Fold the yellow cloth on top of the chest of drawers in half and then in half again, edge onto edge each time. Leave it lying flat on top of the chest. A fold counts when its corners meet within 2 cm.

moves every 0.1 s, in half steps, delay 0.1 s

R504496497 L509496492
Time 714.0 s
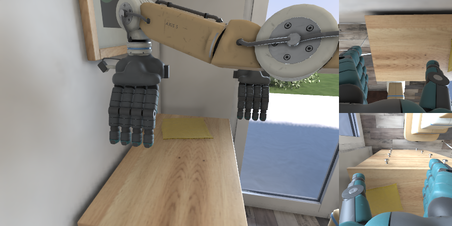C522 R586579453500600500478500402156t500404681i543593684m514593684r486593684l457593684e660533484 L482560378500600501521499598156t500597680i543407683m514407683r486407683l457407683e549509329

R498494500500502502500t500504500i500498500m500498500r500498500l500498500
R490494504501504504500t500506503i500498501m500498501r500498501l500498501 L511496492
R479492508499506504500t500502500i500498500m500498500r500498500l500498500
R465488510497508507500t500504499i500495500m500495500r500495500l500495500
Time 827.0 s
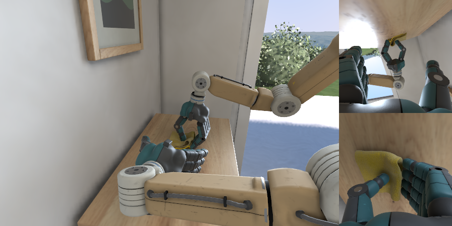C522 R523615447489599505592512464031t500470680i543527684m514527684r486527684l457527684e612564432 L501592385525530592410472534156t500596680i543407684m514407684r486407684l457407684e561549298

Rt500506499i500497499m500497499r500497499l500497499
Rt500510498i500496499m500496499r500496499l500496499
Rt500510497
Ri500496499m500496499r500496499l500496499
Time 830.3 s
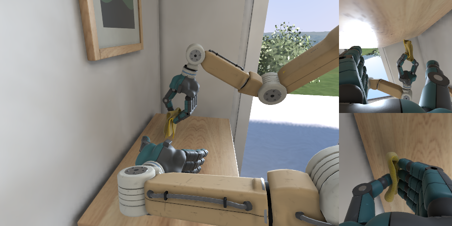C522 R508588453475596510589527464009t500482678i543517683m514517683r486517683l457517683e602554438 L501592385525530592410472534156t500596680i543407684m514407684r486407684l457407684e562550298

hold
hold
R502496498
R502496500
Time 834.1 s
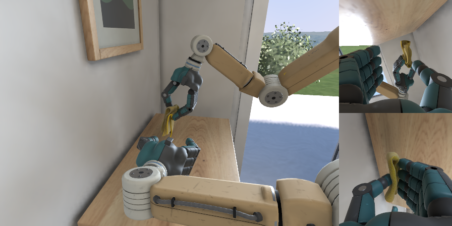C522 R506577438466594501590533471009t500482678i543517683m514517683r486517683l457517683e601555435 L500588386520524595409469527076t500556681i543454684m514454684r486454684l457454684e565554296

R503478473497494505500 L503488495502498502500t500495500i500503500m500503500r500503500l500503500
R505478473496494503500 L506488497504496501500t500498500i500502500m500502500r500502500l500502500
R503478471496496503500 L506488497t500495500
R503478471497496505500 L506488497504498499500t500495500
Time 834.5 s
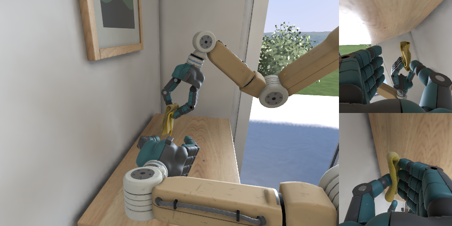C522 R506574432463593497590535474009t500482678i543517683m514517683r486517683l457517683e600556433 L500586385518522596409468524068t500551681i543457684m514457684r486457684l457457684e566555295

R503480473497494505500 L503490495t500498500i500501500m500501500r500501500l500501500
R505480473497494505500 L503490495502498500500t500491498i500505499m500505499r500505499l500505499
R505478473496494503500 L504488497504498501500t500498500i500501500m500501500r500501500l500501500
R505478473496494503500 L504488497t500498500i500499500m500499500r500499500l500499500
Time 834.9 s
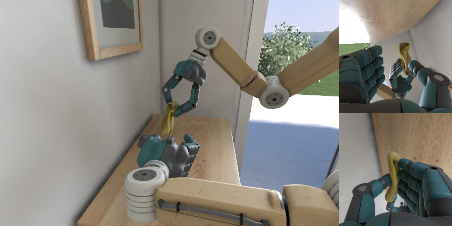C522 R506570427460592493590537476009t500482678i543517683m514517683r486517683l457517683e600556432 L500585385516520597408468522063t500547680i543458684m514458684r486458684l457458684e567556294

R506476475497494505500 L504488497504498499500
R508480474499494504500 L503488495
R508482478498496502500 L505490495502498500500
R505486483498496502500 L505488495504498501500
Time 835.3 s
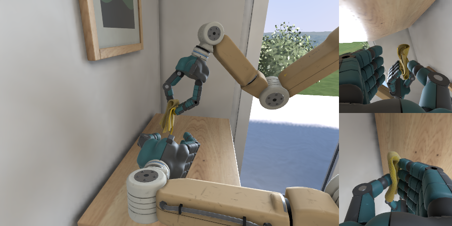C522 R507566421458590490590539479009t500483678i543517683m514517683r486517683l457517683e599556430 L499583385515518597408467521061t500545680i543458683m514458683r486458683l457458683e568557294

R504488487 L506490497
R503492491 L504490497502498500500
L504488497504498499500
L504490497
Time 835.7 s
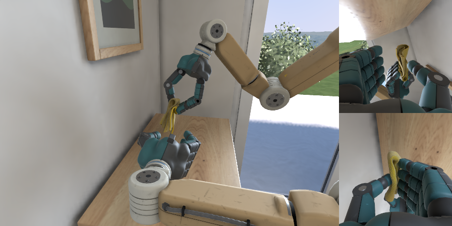C522 R507564419457590489590540480008t500483678i543517683m514517683r486517683l457517683e599556429 L499582385514516598408467519061t500545680i543458683m514458683r486458683l457458683e569558293

L504492497502498502500
L506492497
R504496497
hold
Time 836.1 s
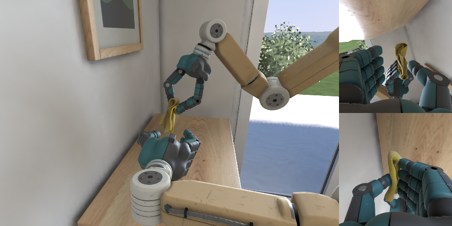C522 R507564419458590488590540480008t500483678i543517683m514517683r486517683l457517683e599556429 L499581385513515598408466517061t500545680i543458683m514458683r486458683l457458683e570559293

hold
hold
hold
hold
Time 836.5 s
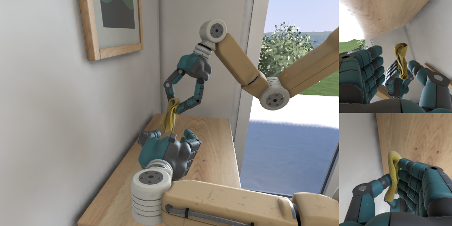C522 R507564419458590489590540480008t500483678i543517683m514517683r486517683l457517683e599556429 L500580385513514598408466517061t500545680i543458683m514458683r486458683l457458683e570559293

L508496501
L513498504t500497500i500501500m500501500r500501500l500501500
L524502510t500498500i500502500m500502500r500502500l500502500
L535504512t500495500i500505500m500505500r500505500l500505500
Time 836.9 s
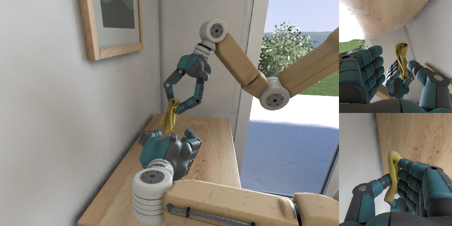C522 R507564419458590489590540480008t500483678i543517683m514517683r486517683l457517683e599556429 L501581385513514598408466517061t500545680i543458683m514458683r486458683l457458683e571560293

L539506516t500495500i500505500m500505500r500505500l500505500
L538508520t500493500i500507500m500507500r500507500l500507500
L530506523t500495500
L519502527t500495500i500505500m500505500r500505500l500505500
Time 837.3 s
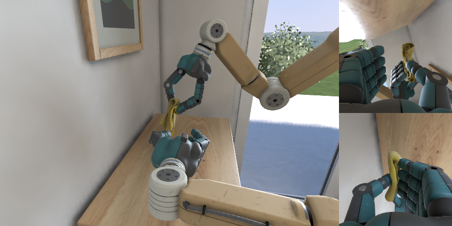C522 R507564419458590488590540480008t500483678i543517683m514517683r486517683l457517683e599556429 L508583389512515598408466517051t500540680i543463684m514463684r486463684l457463684e578565295

L507498527t500495500i500505500m500505500r500505500l500505500
L497494529t500495500i500505500m500505500r500505500l500505500
L488490524t500498500i500500501m500500501r500500501l500500501
L485490517t500496499i500501500m500501500r500501500l500501500
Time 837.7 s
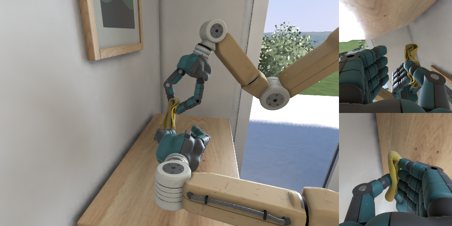C522 R507564419458590489590540480008t500483678i543517683m514517683r486517683l457517683e599556429 L509583396513514598408466517040t500535680i543470683m514470683r486470683l457470683e578564300

L486490511t500498500i500502500m500502500r500502500l500502500
L487490504t500497499
L494490499t500494499i500503499m500503499r500503499l500503499
Lt500499500i500501500m500501500r500501500l500501500
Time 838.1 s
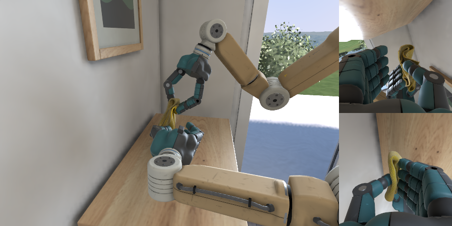C522 R507564419458590489590540480008t500483678i543517683m514517683r486517683l457517683e599556429 L505582399513514598408466517036t500533680i543471684m514471684r486471684l457471684e573560302

hold
L504496497
hold
hold
L500500498
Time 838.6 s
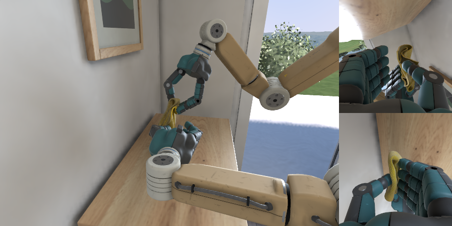C522 R507564419458590488590540480008t500483678i543517683m514517683r486517683l457517683e599556429 L505582399513514598408466517033t500531680i543472684m514472684r486472684l457472684e573559302

L498504498t500498500i500502500m500502500r500502500l500502500
L496508503t500499500
L495512509i500501500m500501500r500501500l500501500
L498512514t500496499i500502499m500502499r500502499l500502499
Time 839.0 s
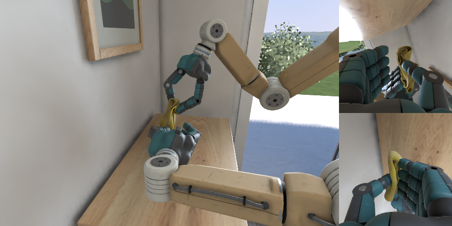C522 R507564419458590489590540480008t500483678i543517683m514517683r486517683l457517683e599556429 L504583400513514598408466517032t500531680i543473684m514473684r486473684l457473684e571558303

L503508520t500496500i500504500m500504500r500504500l500504500
L508504525
L511500529t500497500i500504500m500504500r500504500l500504500
L509498527t500496501
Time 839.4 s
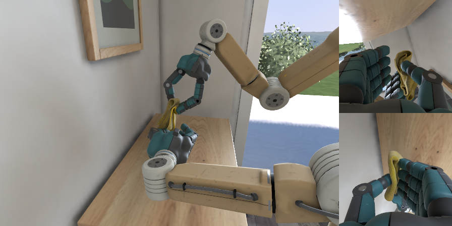C522 R507564419458590489590540480008t500483678i543517683m514517683r486517683l457517683e599556429 L503587405513514598408466517025t500528680i543476683m514476683r486476683l457476683e568554306

L508496523500500500500t500499500i500501500m500501500r500501500l500501500
L506496513i500502500m500502500r500502500l500502500
L505494503t500496500i500504500m500504500r500504500l500504500
L504492497i500504500m500504500r500504500l500504500
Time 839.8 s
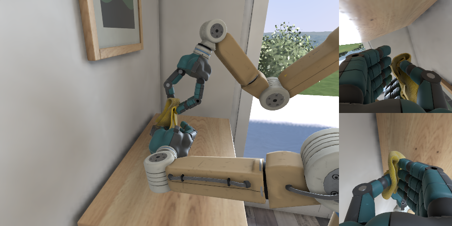C522 R507564419458590488590540480008t500483678i543517683m514517683r486517683l457517683e599556429 L503588411513514598408466517021t500526680i543479683m514479683r486479683l457479683e566550310

Li500504500m500504500r500504500l500504500
Lt500496500i500504500m500504500r500504500l500504500
Lt500496500i500504500m500504500r500504500l500504500
L507492495t500496500i500504500m500504500r500504500l500504500
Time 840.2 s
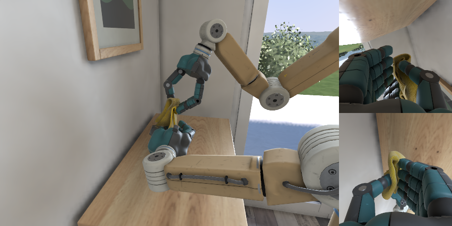C522 R507564419458590488590540480008t500483678i543517683m514517683r486517683l457517683e599556429 L502588411513514598407466517012t500522680i543484683m514484683r486484683l457484683e565549311

Lt500496500i500504500m500504500r500504500l500504500
Lt500496500i500504500m500504500r500504500l500504500
Lt500496500i500504500m500504500r500504500l500504500
Lt500496500i500504500m500504500r500504500l500504500
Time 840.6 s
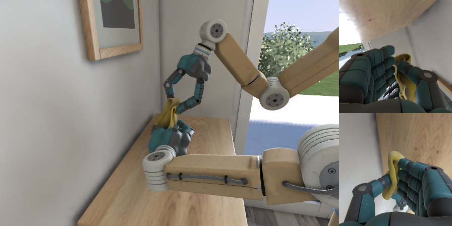C522 R507564419458590488590540480008t500483678i543517683m514517683r486517683l457517683e599556429 L502588411513514598407466517004t500518680i543488683m514488683r486488683l457488683e565548311

Lt500496500i500505500m500505500r500505500l500505500
Lt500496500i500505500m500505500r500505500l500505500
L510492496t500498500i500505500m500505500r500505500l500505500
Lt500496498i500502499m500502499r500502499l500502499
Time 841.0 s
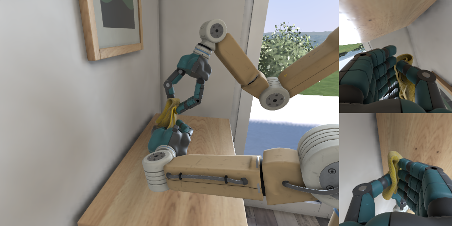C522 R507564419458590488590540480008t500483678i543517683m514517683r486517683l457517683e599556429 L502588411513514598407466517000t500516681i543492684m514492684r486492684l457492684e565549311

Lt500491497i500503498m500503498r500503498l500503498
Lt500488496i500505498m500505498r500505498l500505498
Lt500488496m500505498r500505498l500505498
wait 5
L511492492
hold
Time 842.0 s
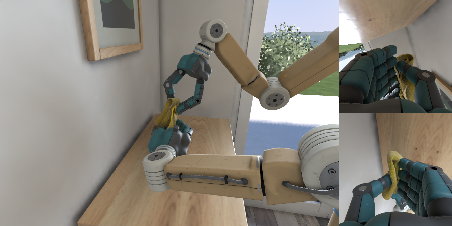C522 R507564419458590488590540480008t500483678i543517683m514517683r486517683l457517683e599556429 L502587411513514598407466517000t500515681i543493684m514493684r486493684l457493684e565549311

hold
hold
L508492497
hold
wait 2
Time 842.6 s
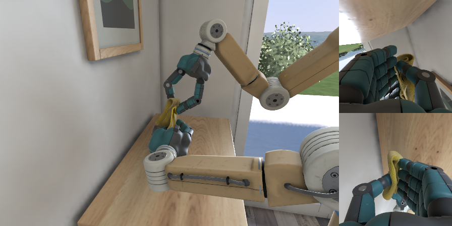C522 R507564419458590488590540480008t500483678i543517683m514517683r486517683l457517683e599556429 L503587411513514598407466517000t500515681i543493684m514493684r486493684l457493684e566550311

L506490489
L507486483
L504484477
L503484473
L504484475
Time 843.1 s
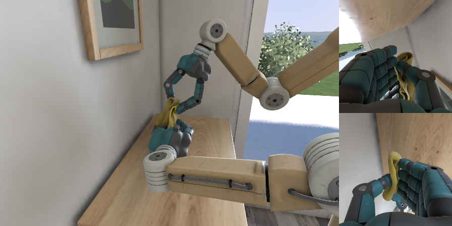C522 R507564419458590488590540480008t500483678i543517683m514517683r486517683l457517683e599556429 L503586409513514598407466517000t500515681i543493684m514493684r486493684l457493684e567552309

L504488479
L506490487
hold
hold
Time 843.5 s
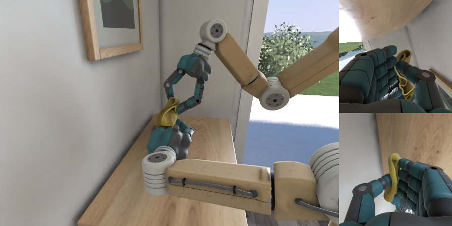C522 R507564419458590488590540480008t500483678i543517683m514517683r486517683l457517683e599556429 L502584405513514598407466517000t500515681i543493684m514493684r486493684l457493684e568554306

hold
hold
L504494497
hold
L504494497
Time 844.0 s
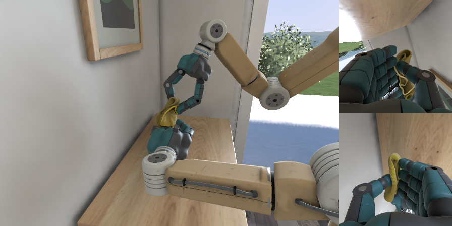C522 R507564419458590488590540480008t500483678i543517683m514517683r486517683l457517683e599556429 L502584405513514598407466517000t500515681i543493684m514493684r486493684l457493684e568554306

hold
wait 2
Rt500502500 L505494495
R504496499t500498501i500501500m500501500r500501500l500501500
Rt500489502i500509501m500509501r500509501l500509501 L505494495
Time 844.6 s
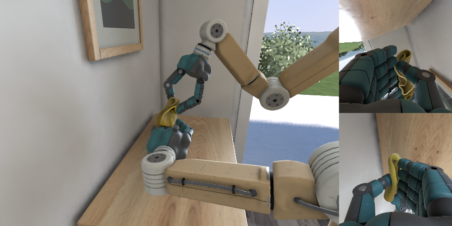C522 R507564419458590488590540480008t500483678i543517683m514517683r486517683l457517683e599556429 L502584405513514598408466517000t500515681i543493684m514493684r486493684l457493684e568554306

R505494503t500493502i500505501m500505501r500505501l500505501
R505492507t500487502i500508501m500509501r500508501l500508501
R506490513t500495501i500502500m500502500r500502500l500502500 L505494495
R510488525496504499500t500492500i500507500m500507500r500507500l500507500 L505488491499502504500
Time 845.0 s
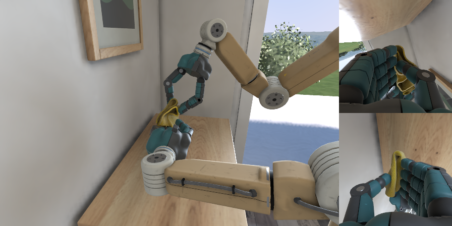C522 R508563420458590489590540480025t500473680i543525684m514525684r486525684l457525684e599556431 L502584405513514598407466517000t500515681i543493684m514493684r486493684l457493684e568554306

R517488538489510496500t500490500i500509500m500509500r500509500l500509500 L504482485500502510500
R527488550476524492500 L504472475501504518500
R534488555463538486500 L504464465502508524500
R534492545456548479500 L503454457504512532500
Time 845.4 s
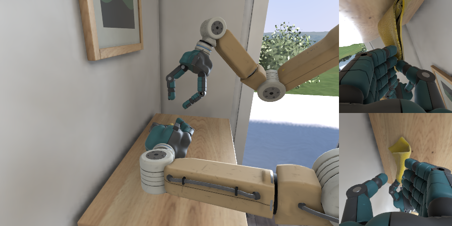C522 R512561430460590483587532464042t500465681i543533684m514533684r486533684l457533684e603552442 L502581401513516598412457519000t500515681i543493684m514493684r486493684l457493684e569555304

R529500529451554476500t500498500i500501500m500501500r500501500l500501500 L500448453505514540500
R522508512450554472500 L500448453504516546500
R520512501450554470500 L500450455503516550500
R519512495452554468500 L504454463505518552500
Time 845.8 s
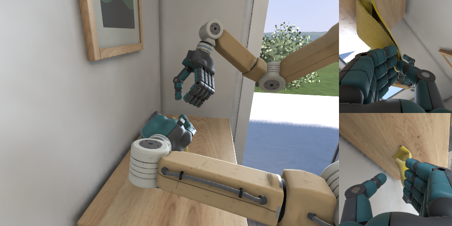C522 R517563435466587465568497426046t500463681i543534684m514534684r486534684l457534684e610547456 L501571392518519597432432526000t500515681i543493684m514493684r486493684l457493684e568556298

R519516495453554465500 L506460466505520554500
R520518497455552463500 L507462470505520554500
R519518495457552461500t500499500i500501500m500501500r500501500l500501500 L505464471505520552500
R517518491457552461500 L507464470505520552500
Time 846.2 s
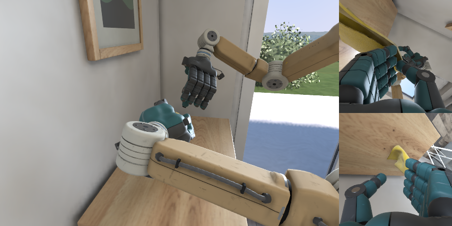C522 R521566434470581450533460415046t500463681i543534684m514534684r486534684l457534684e615546460 L502564386522524595463412530000t500515681i543493684m514493684r486493684l457493684e566555294

R514520489458552459500 L507466468503520552500
R512520486458550457500 L507466470503520550500
R511520484458548457500 L505466473503520550500
R511522484458546455500 L505468473503522550500
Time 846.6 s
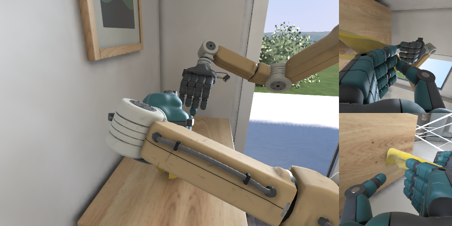C522 R523572432472570435477429433047t500462681i543535684m514535684r486535684l457535684e620548461 L503557379525532592510405530000t500515681i543493684m514493684r486493684l457493684e564553290

R511522484459546452500t500499500 L506468475503522550500
R511520484459546452500 L506470477501524551500
R511520482459544450500 L508470476501524551500
R509520482459542450500 L508470478500524549500
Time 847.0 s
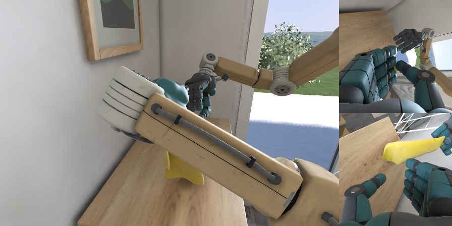C522 R525576429471560425438429467048t500462681i543535684m514535684r486535684l457535684e624552459 L503552375525540588546415525000t500515681i543493684m514493684r486493684l457493684e561551288

R505518483459542448500 L509470480500526549500
R505518483457542449500 L511472482500526549500
R505518483457540449500i500501500m500501500r500501500l500501500 L511474482500526549500
R505516483459536450500 L511474480498528549500
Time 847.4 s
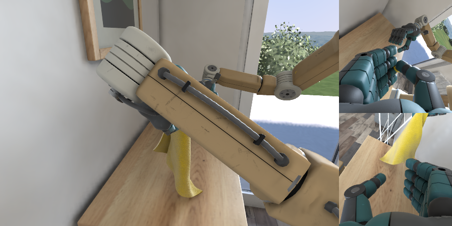C522 R526582425465545418409461517048t500461681i543535684m514535684r486535684l457535684e628556457 L505546371524550583581442512000t500514681i543493684m514493684r486493684l457493684e559549286

R503514483462532454500 L511474480498528547500
R502510486472524466500 L509476480496528547500
R502506489482516479500 L507476481496528547500
R503500493492508491500 L507478483495526541500
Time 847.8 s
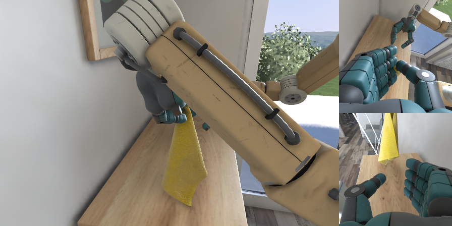C522 R526585422459535416409497542049t500461681i543536684m514536684r486536684l457536684e632560454 L507541367520560577597476494000t500514681i543493684m514493684r486493684l457493684e557546286

R504498497498502498500 L508482486496522533500
L505486491498516525500
L503490493498510514500
L503494493499504506500
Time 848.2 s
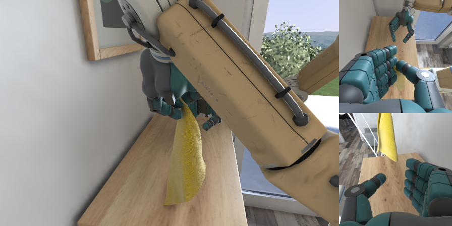C522 R526585422459534416410500544049t500461681i543536684m514536684r486536684l457536684e633561453 L507538365516566573598499480000t500514681i543493684m514493684r486493684l457493684e556545286

hold
hold
L504496497
hold
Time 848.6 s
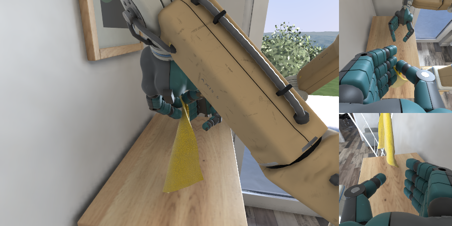C522 R526585422459534416410500544049t500461681i543536684m514536684r486536684l457536684e633561453 L507538364516567573598500479000t500514681i543493684m514493684r486493684l457493684e555544286

hold
L502498498
hold
hold
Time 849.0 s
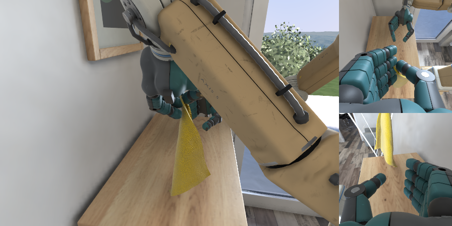C522 R526585422459534416410500544049t500461681i543536684m514536684r486536684l457536684e633561453 L507538364516567573598500479000t500514681i543493684m514493684r486493684l457493684e555544286

hold
hold
hold
hold
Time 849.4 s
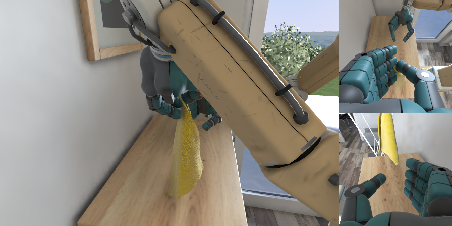C522 R526585422459534416410500544049t500461681i543536684m514536684r486536684l457536684e633561453 L507538364516567573598500479000t500514681i543493684m514493684r486493684l457493684e555544286

hold
hold
hold
hold
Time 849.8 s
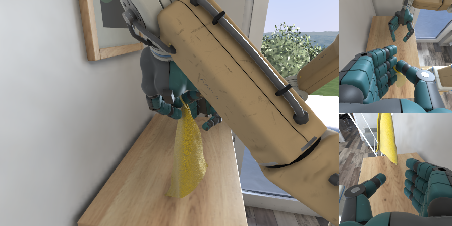C522 R526585422459534416410500544049t500461681i543536684m514536684r486536684l457536684e633561453 L507538364516567573598500479000t500514681i543493684m514493684r486493684l457493684e555544286

hold
hold
hold
hold
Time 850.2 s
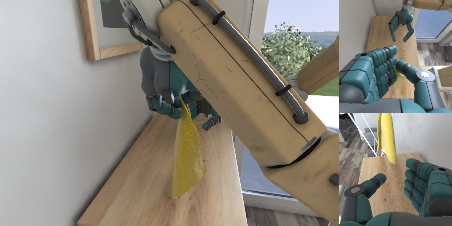C522 R526585422459534416410500544049t500461681i543536684m514536684r486536684l457536684e633561453 L507538364516567573598500479000t500514681i543493684m514493684r486493684l457493684e555544286

hold
hold
hold
hold
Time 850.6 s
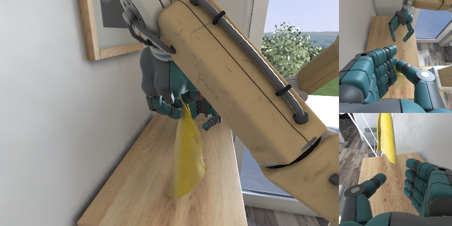C522 R526585422459534416410500544049t500461681i543536684m514536684r486536684l457536684e633561453 L507538364516567573598500479000t500514681i543493684m514493684r486493684l457493684e555544286

hold
hold
hold
hold
